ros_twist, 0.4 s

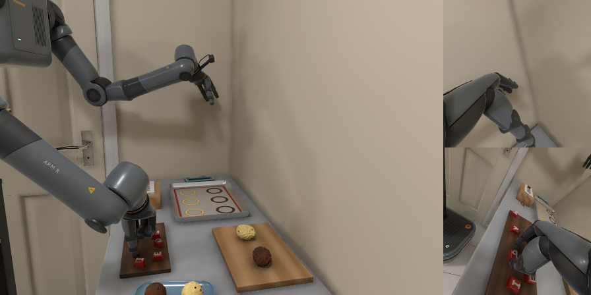R 427 -259 32, 0 0 -100, 13 99 0, 6, tips 16 30 124, 25 60 125, 6 44 74, -13 40 65. L 658 322 353, 41 7 -91, -17 -97 -15, 96, tips 17 13 122, 29 -106 123, 6 -107 125, -18 -107 121. Camera 548 -963 418, 11 97 -20, 99 -11 1

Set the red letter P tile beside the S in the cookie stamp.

right_twist: {linear: {x: -0.001, y: 0.019, z: 0.058}, angular: {x: 0.00, y: -0.02, z: -0.04}}
right_gripper: {position: 0.000}
right_thumb: {thumb_x: 0.000, thumb_y: 0.005, thumb_z: -0.001}
right_index: {index_x: 0.000, index_y: -0.003, index_z: -0.001}
right_middle: {middle_x: 0.000, middle_y: 0.000, middle_z: -0.007}
right_ring: {ring_x: 0.000, ring_y: 0.000, ring_z: -0.007}
left_twist: {linear: {x: 0.000, y: 0.000, z: 0.000}, angular: {x: 0.00, y: 0.00, z: 0.00}}
left_gripper: {position: 0.096}
left_thumb: {thumb_x: 0.000, thumb_y: 0.000, thumb_z: 0.000}
left_index: {index_x: 0.000, index_y: 0.000, index_z: 0.000}
left_middle: {middle_x: 0.000, middle_y: 0.000, middle_z: 0.000}
left_ring: {ring_x: 0.000, ring_y: 0.000, ring_z: 0.000}
